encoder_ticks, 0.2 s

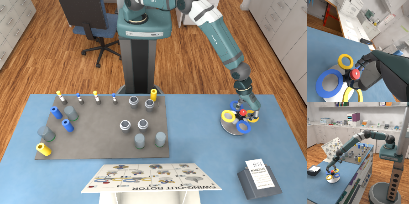R joints -44 64 59 20 0, 591 533 121, 0 0 -100, 72 69 0, 45, tips 14 16 124, 22 77 125, 3 75 125. Torso joints 748. Base. Camera 1039 51 862, -56 5 -83, 2 100 4
1548,2781,2720,2271,2050,45,14,16,124,22,77,125,3,75,125,748,0,0,2048

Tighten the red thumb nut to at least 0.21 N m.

1543,2782,2719,2268,1957,45,15,17,124,21,77,125,4,76,125,748,0,0,2048
